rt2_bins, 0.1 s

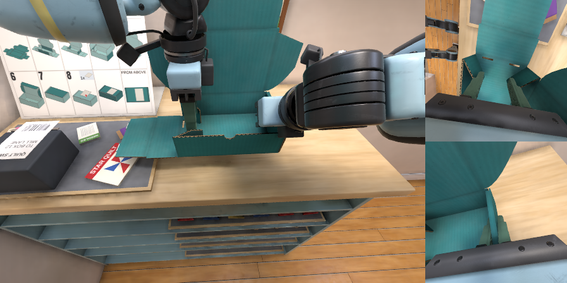R 535 -154 939, 71 -1 -71, -1 -100 1, 9. L 518 25 965, -1 0 -100, 100 0 -1, 52. Base. Head -3 46. Camera 232 -4 1182, 70 -4 -72, -5 -100 0

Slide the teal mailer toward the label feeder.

0 128 128 128 128 128 128 255 128 137 128 128 128 127 150 128 128 128 128 128
